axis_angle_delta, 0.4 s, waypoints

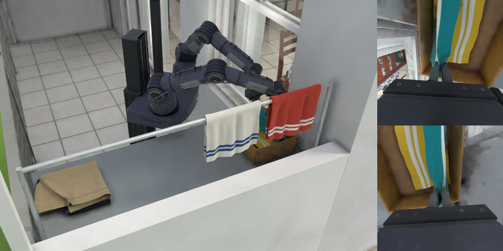R 663 -86 948, 12 12 -99, 69 70 16, 8. L 526 52 948, 12 12 -99, -69 -71 -17, 8. Base. Camera 775 -1726 2143, -27 75 -60, 94 34 0

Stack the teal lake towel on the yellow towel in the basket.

right position: -3.1 -3.1 -5.6; rotation: -0.71 0.69 0.15 3.1; gripper: 0.5
left position: -3.0 -3.1 -5.4; rotation: -0.71 0.69 0.14 3.4; gripper: 0.4
base: 0.0 0.0 0.0
